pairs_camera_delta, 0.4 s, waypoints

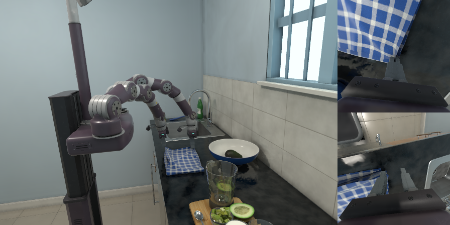R -38 212 1461, 10 85 51, -17 -49 85, 39. L 165 237 1448, 7 99 16, -10 -15 98, 2. Camera 1513, -6 -97 -24

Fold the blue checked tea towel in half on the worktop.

R: position x=+0 y=+0 z=+0 | L: position x=-3 y=+7 z=+4 rotation rx=+0.9 ry=-0.1 rz=+0.1 grip=+21
